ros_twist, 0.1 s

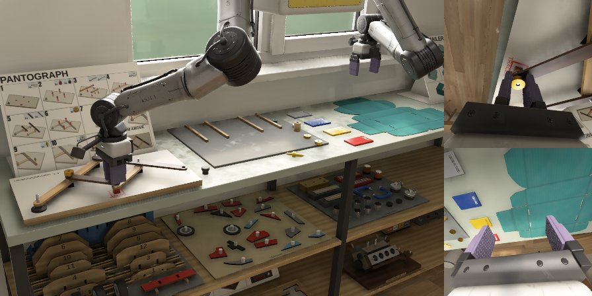R 165 -447 189, 0 0 -100, 0 -100 0, 94. L -46 605 67, 0 0 -100, 99 16 0, 23. Base. Camera -1130 929 600, 80 -47 -38, -50 -87 2

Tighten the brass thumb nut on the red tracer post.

right_twist: {linear: {x: 0.000, y: 0.000, z: 0.000}, angular: {x: 0.00, y: 0.00, z: 0.00}}
right_gripper: {position: 0.094}
left_twist: {linear: {x: 0.000, y: 0.000, z: 0.000}, angular: {x: 0.00, y: 0.00, z: -0.04}}
left_gripper: {position: 0.038}
cmd_vel: {linear: {x: 0.000, y: 0.000}, angular: {z: 0.00}}
